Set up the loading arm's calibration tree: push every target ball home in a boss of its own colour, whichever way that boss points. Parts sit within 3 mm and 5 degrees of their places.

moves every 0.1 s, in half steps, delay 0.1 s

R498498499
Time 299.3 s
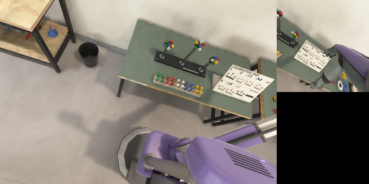C567 R770672326500600500532500595093t515490622i521603619m504605623r487605619l472601598e744634290

R493504507
R483516518503496499500
R472532535506494499500
R463546550508492498500
R457554558508492498500
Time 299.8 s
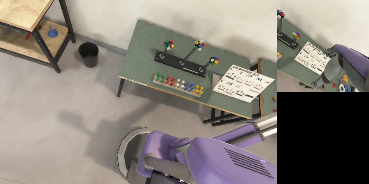C567 R766677331500600503529497596093t515490622i521603619m504605623r487605619l472602598e742637292

R456554560508490498500
R455556557510490499500
R455554557510490499500
R455554557510490499500
R454552558508490498500
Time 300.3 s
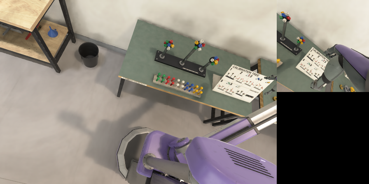C567 R755692347501599510521490597093t515490622i521603619m504605623r487605619l472602598e733652301

R454554558508490498500
R455554557510492499500
R455556557510492499500
R456552555510490499500
R455552557508490498500
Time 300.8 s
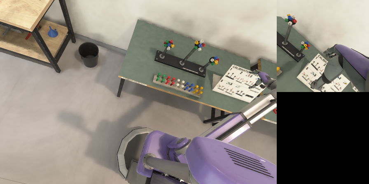C567 R744706362501598518512482598093t515490622i521603619m504605623r487605619l472602598e724668311

R457554558508490498500
R457554558511490498500
R457554558511490498500
R455554557510492499500
R455552557508492498500
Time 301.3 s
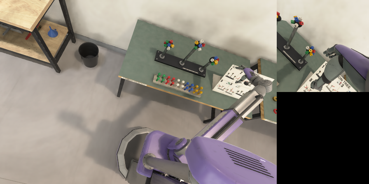C567 R733721378500597526503474597093t515490622i521603619m504605623r487605619l472602598e717682321

R461546548508492498500
R470536538507492500500
R481522521
hold
R498498499
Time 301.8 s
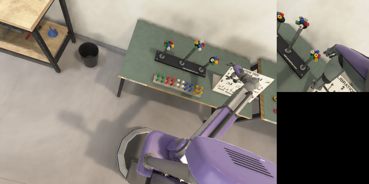C567 R725731389499595531498469595093t515490622i521603619m504605623r487605619l472602598e712694329

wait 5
R499496497
hold
hold
R497498498
R483496503501502498500
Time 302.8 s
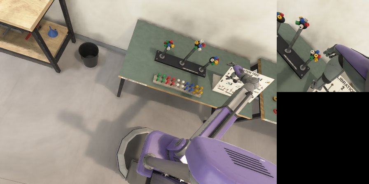C567 R725730388499595531498469595093t515490622i521603619m504605623r487605619l472602598e711693329

R467492510503504499500
R444488516504508501500
R428486522504510501500
R420484524506510499500
R420484524506510499500
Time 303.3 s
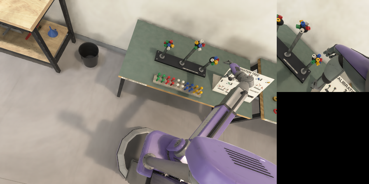C567 R715728392501594533502467594093t515490622i521603619m504605623r487605619l472602598e700693331

R421486525506510499500
R421486525504510501500
R421484525504510501500
R421482525506510499500
R421484525506510499500
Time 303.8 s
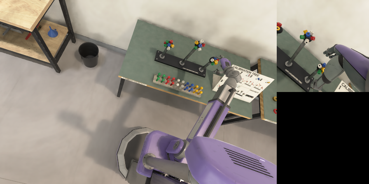C567 R694725399505593536511463592093t515490622i521603619m504605623r487605619l472602598e679692334

R422484523506510499500
R422486523504510501500
R422486523504508501500
R436488520504506501500
R455492514504506501500
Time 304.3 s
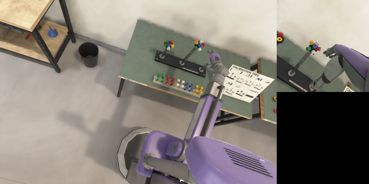C567 R674721406509591539519459589093t515490622i521603619m504605623r487605619l472602598e658690337

R477496506
hold
R499498497
hold
hold
R486506500
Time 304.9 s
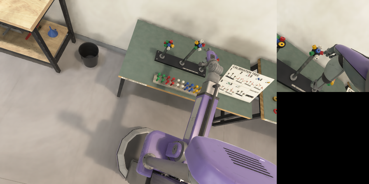C567 R668720408510591541522458588093t515490622i521603619m504605623r487605619l472602598e652690338

R469516503498498499500
R447530508496498499500
R433538511494498501500
R425542513494498501500
R426540511494498501500
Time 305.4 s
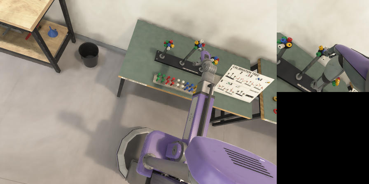C567 R658726409510592539521460589093t515490622i521603619m504605623r487605619l472602598e644694340

R423542511493496503500
R425540513
R427542512494498501500
R427542509494498501500
R427542509493496503500
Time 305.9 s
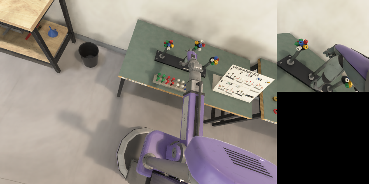C567 R638737413508594534519465592093t515490622i521603619m504605623r487605619l472602598e629702345

R428540510
R441532509496498502500
R456522505
R477510502497498501500
hold
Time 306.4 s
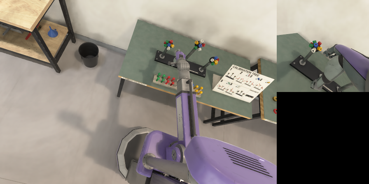C567 R621747416506595531518469593093t515490622i521603619m504605623r487605619l472602598e616708348

hold
hold
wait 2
R504498498
hold
hold
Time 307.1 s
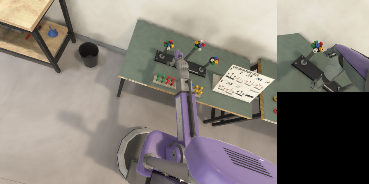C567 R620748416506595530517469594093t515490622i521603619m504605623r487605619l472602598e616708349

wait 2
Ri501500500r500493502l500499501
Ri502500500m501500500r500469502l501484506
Rm502500500r502439484l505455503
Ri502500500m502500500r503436461l508439485
Rr501457457l508450470
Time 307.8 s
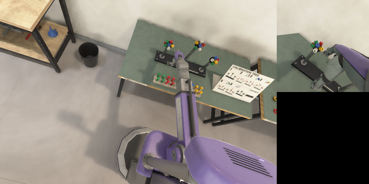C567 R620748416506595530517469594093t515490622i523603619m505605623r491560616l474572605e616708349

Rr500484473
Rr502497490l503491483
Rr501500497l502497492
R504504493499502502500t500504500i500497501m500497500r501500498l503498495
R508518484493504503500t500507500i500494502m500493500
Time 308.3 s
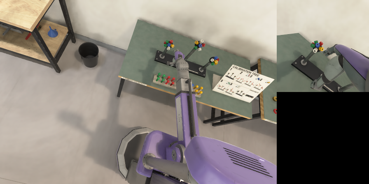C567 R620748416506595530517469594093t515490622i524603619m506605623r491531579l480533573e616708349

R515536474489504502500t500510500i500491503m500490500
R520550463483506503500t500511500i500492502m500489500
R523558455480510506500t500511500i500491502m500489500
R525562452480510506500t500511500i500491501m500489500
R525562452480510506500t500510500i500490501m500489500
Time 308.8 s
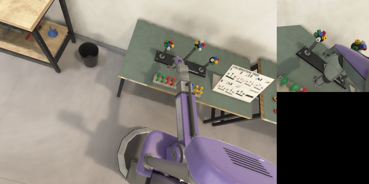C567 R625760407504598517524482595071t515505622i524591622m506590623r491531578l482532571e618713346

R525562452480510506500t500508500i500489500m500489500
R522554459480508506500t500506500i500489500m500490500
R516544468483506503500t500505500i500496500m500495500
R510526481489504502500t500505500i500496500m500497500
R507510490t500498500m500497500r500500499l501500499
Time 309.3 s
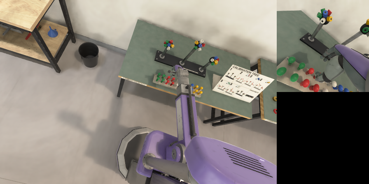C567 R629774396500600501531499595046t515516622i524578623m506577623r491531578l482532571e622721343

Rt501508498i499491499m500492498r500499497l501500498
Rt500498500i500499500m500499500r500500499l500501500
Rt500502500m500502500
R499498497t500503500i500499500m500498500l501500500
R496500488500498500500t499501500i500499500m500499500l501500500
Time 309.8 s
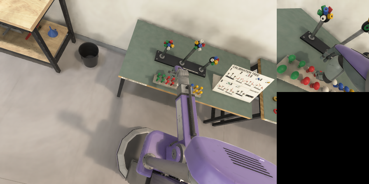C567 R630775396500600500532500595041t515518622i524574623m506574623r492531578l481532571e622722343

R494504477500496500500t499504500i500497500m500498500
R488508463500494500500t500508499i500497500m500498500
R484514456500492500500t502519495i499492499m500492498r500499496l501500497
R484524458500492500500t500501500i500500501m501500500r500500501l500500501
R489530466500494500500i500502500r500500501
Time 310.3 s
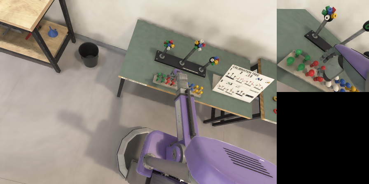C567 R627778388500600500527500596020t516532620i523568622m506567622r492531576l482532569e621723337

R494530480500496500500m500505501l500501502
R498524492
R501514498
R501504498l501500500
hold
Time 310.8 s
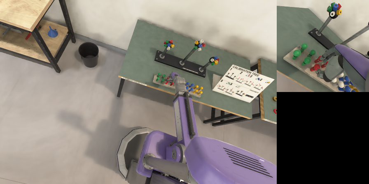C567 R626784385500600500525500597032t515524622i524571623m506572622r492531578l482533570e620728332

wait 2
R501508498
R501516498
R502524497
R502526497
R502524497
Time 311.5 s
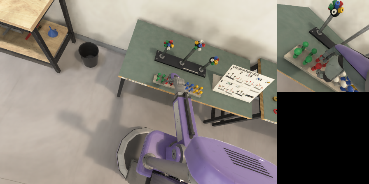C567 R626788384500600500525500597032t515524622i524571623m506572622r492531578l482532570e620731332

R501518498
R501512498
hold
hold
hold
Rt500503500i500498500m500498500
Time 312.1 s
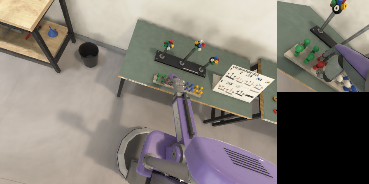C567 R626791384500600500525500597032t515524622i524571623m506572622r492531578l482532570e620735332

Rt500505500i500497500m500496500
hold
Rt500504500i500497500m500496500
Rt500503500i500497500m500496500
Rt500503500i500497500m500496500
Rt500504500i500497500m500496500
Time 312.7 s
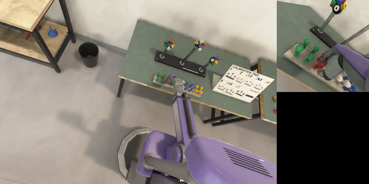C567 R626791384500600500525500597022t515530622i524567623m506567623r492531578l482532570e620735332

Rt500499500i500497500m500501500
Rt500501500i500499500m500499500
Rt501512496i499496499m500494498r500499498l501500499
Rt503525490i499490497m500488495r500499496l501499496
Rl502499496
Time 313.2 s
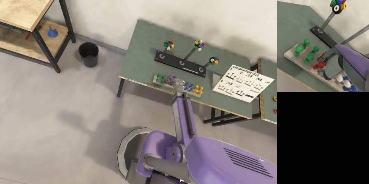C567 R626791384500600500525500597020t515530622i524565623m506565623r492531578l482532570e620735332

Ri499489497m499488495r500499496l502499496
R501496498r500499496l502500496
R501488498t502521492r500499496l501499496
R501480498r500499496l501499496
R501474498r500499496l500499496
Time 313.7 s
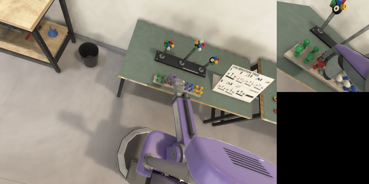C567 R626791384500600500525500597017t515532621i524565622m506564622r492530572l484531563e620734332

R500470500
R500464500r500499496l500500498
R501456498r500499496l501501498
R503442499
R503430502i498489497r500500497l500501498
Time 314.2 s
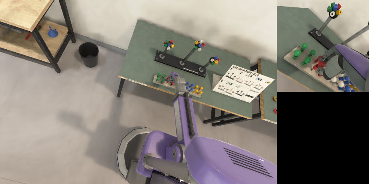C567 R626782384501600500525500597017t515533621i524565622m505564622r492528567l483530559e620727332

R500422507
R498420513t502524490i497487497m500487495r500501497
R497422527500498500500t503527488i497486496m500485494
R497424541t503530486i497484496m500484493
R495428554500496500500i498484495
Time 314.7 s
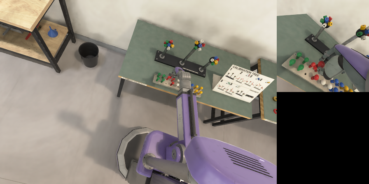C567 R625763388500600500524500597017t515533621i523565623m506564623r492529564l483531556e620712335

R491432564
R491436571502496501500
R490438573502496501500
R491438571502496501500
R492442567500496500500
